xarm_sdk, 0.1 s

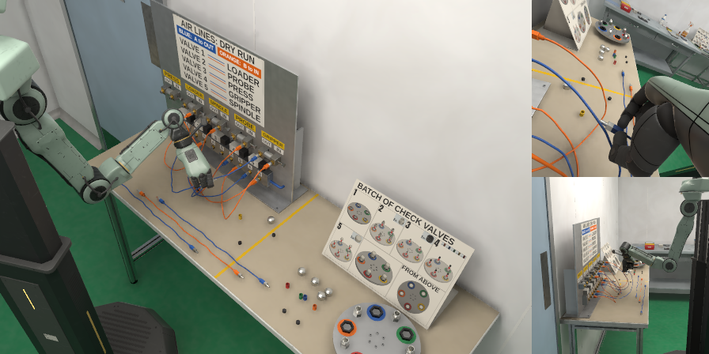R 372 -378 150, 10 -12 -99, -76 -65 0, 0, tips 22 42 129, 24 67 132, 8 54 79, -13 51 70. Base. Camera -844 -903 1464, 69 18 -70, 25 -97 0
arm.set_servo_cartesian([372.0, -378.3, 150.3, 180.0, -9.3, -49.7])
arm.set_gripper_position(0)
arm.move_thumb(21.7, 41.5, 129.1)
arm.move_index(24.5, 66.5, 131.6)
arm.move_middle(8.5, 53.6, 78.7)
arm.move_ring(-13.3, 50.8, 69.9)
base.move(0.0, 0.0, 0.0)

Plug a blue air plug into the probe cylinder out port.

arm.set_servo_cartesian([405.8, -370.3, 179.2, 181.1, -9.4, -40.9])
arm.move_thumb(24.8, 57.7, 120.2)
arm.move_index(27.8, 52.3, 122.5)
arm.move_middle(8.5, 53.6, 78.5)
arm.move_ring(-13.3, 50.9, 69.8)
